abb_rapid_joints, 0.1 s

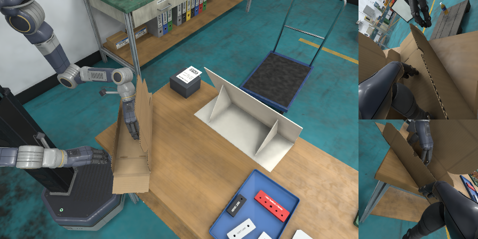R joints -19 -36 23 126 39 -57 -39, 299 -175 884, 8 5 -100, 84 54 9, 96, tips 15 -12 123, 22 106 124, 4 107 125, -13 107 122, -28 104 102. L joints 3 14 -20 89 35 -77 -68, 449 17 865, 19 0 -98, -15 99 -2, 96, tips 16 12 122, 21 -100 126, 4 -106 125, -13 -107 122, -28 -104 102. Torso joints 660. Base. Camera 667 -589 1708, -2 61 -79, 100 3 0
T_ROB_R: MoveAbsJ [-19.0,-36.2,23.3,126.1,38.9,-57.1,-39.4], vmax, fine, tool0;
T_ROB_R: g_MoveTo 96.0;
T_ROB_R: Set_thumb [15.1,-12.1,123.0];
T_ROB_R: Set_index [21.6,106.4,124.0];
T_ROB_R: Set_middle [4.1,106.9,124.9];
T_ROB_R: Set_ring [-12.5,106.9,121.9];
T_ROB_R: Set_little [-28.0,104.2,102.3];
T_ROB_L: MoveAbsJ [2.7,13.8,-19.6,89.4,35.3,-76.9,-67.8], vmax, fine, tool0;
T_ROB_L: g_MoveTo 96.0;
T_ROB_L: Set_thumb [16.0,11.6,122.3];
T_ROB_L: Set_index [20.9,-100.1,125.9];
T_ROB_L: Set_middle [3.9,-106.1,125.5];
T_ROB_L: Set_ring [-13.0,-107.0,122.0];
T_ROB_L: Set_little [-27.9,-104.4,102.2];
Set_torso [659.9];
Set_base [0.0,0.0,0.0];

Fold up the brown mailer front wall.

T_ROB_R: MoveAbsJ [-19.6,-34.6,28.0,124.1,42.5,-59.0,-42.4], vmax, fine, tool0;
T_ROB_R: Set_thumb [14.9,-11.9,123.1];
T_ROB_R: Set_index [21.6,106.5,124.2];
T_ROB_R: Set_middle [4.1,106.8,124.9];
T_ROB_R: Set_ring [-13.0,107.2,121.9];
T_ROB_R: Set_little [-28.6,104.0,102.4];
T_ROB_L: MoveAbsJ [2.7,13.5,-19.7,88.6,35.1,-76.5,-68.4], vmax, fine, tool0;
T_ROB_L: g_MoveTo 84.7;
T_ROB_L: Set_thumb [18.2,7.8,123.2];
T_ROB_L: Set_index [22.2,-91.4,127.6];
T_ROB_L: Set_middle [3.9,-106.3,125.4];
T_ROB_L: Set_ring [-12.9,-107.0,122.0];
T_ROB_L: Set_little [-27.8,-104.7,102.1];
Set_base [0.0,-0.1,0.0];
